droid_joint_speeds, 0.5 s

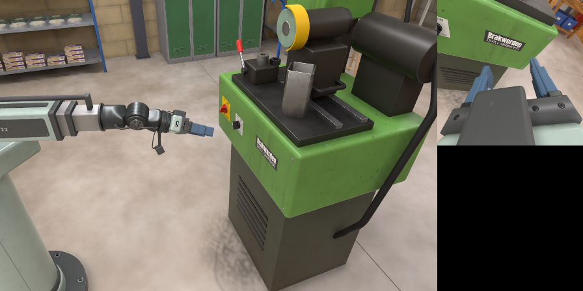R joints -29 90 19 55 14 -21 -50, 721 390 917, 77 52 -36, 63 -56 54, 66. Camera 1096 -383 1494, -32 74 -59, 92 40 1

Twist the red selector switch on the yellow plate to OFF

[-0.39, -0.31, 0.028, 0.025, 0.29, 0.75, 0.90, 0.30]
